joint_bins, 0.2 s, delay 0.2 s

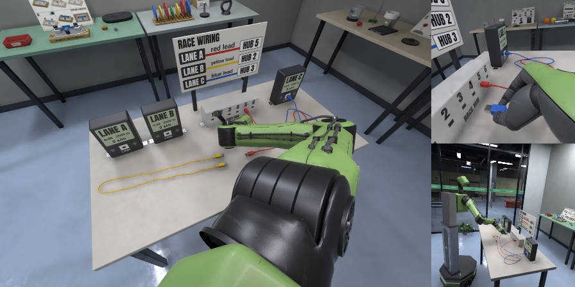R joints -28 64 113 -92 161, 347 -572 97, 53 -40 -75, -49 -86 11, 3, tips 17 34 124, 16 59 125, 7 45 62, -10 43 55. Torso joints 719. Base. Head -54 52. Camera 94 -61 667, 36 -50 -78, -81 -58 0

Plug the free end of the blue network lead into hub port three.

128 127 127 129 128 0 128 128 128 128 128 128 128 128 128 128 128 128 123 128 128 128 128 128
